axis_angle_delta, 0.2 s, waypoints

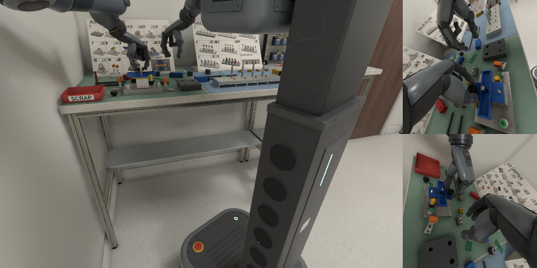R 508 -28 987, 0 1 -100, 88 47 0, 36, tips 17 20 124, 26 73 125, 6 73 125, -13 40 66. L 555 105 943, -1 1 -100, -19 98 1, 13, tips 17 -27 124, 25 -68 124, 6 -45 65, -13 -41 57. Base. Camera -278 454 1104, 68 -55 -48, -63 -78 1

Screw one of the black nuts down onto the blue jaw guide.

right position: 0.0 0.0 0.0; gripper: 3.7; thumb: 0.0 0.0 0.0; index: 0.0 0.0 0.0; middle: 0.0 0.0 0.0; ring: 0.0 0.0 0.0
left position: -0.1 0.0 -0.1; rotation: 0.00 0.00 1.00 23.8; gripper: 1.0; thumb: 0.0 -0.4 -0.1; index: 0.0 0.0 0.0; middle: 0.0 0.1 0.9; ring: 0.0 0.2 0.9
base: 0.0 0.0 0.0
